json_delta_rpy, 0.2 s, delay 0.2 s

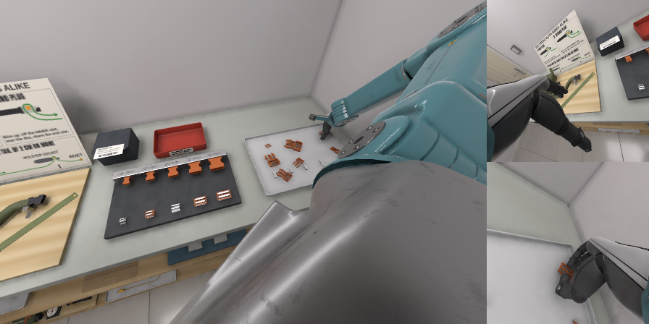R 222 -712 5, 0 0 -100, 27 -96 0, 9, tips 18 29 106, 18 63 108, 7 44 67. L 463 226 227, 0 0 -100, -100 0 0, 96, tips 15 12 123, 21 -106 124, 4 -106 125. Base. Head -49 52. Camera 111 -57 527, 41 -47 -78, -75 -66 0

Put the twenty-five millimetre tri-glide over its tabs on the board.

{"right": {"position": {"x": -11.2, "y": 25.8, "z": 1.2}, "rotation": {"roll": 0.3, "pitch": 0.4, "yaw": 7.6}, "grip": 0.08, "index": {"index_x": -0.9, "index_y": 1.1, "index_z": 0.1}}}
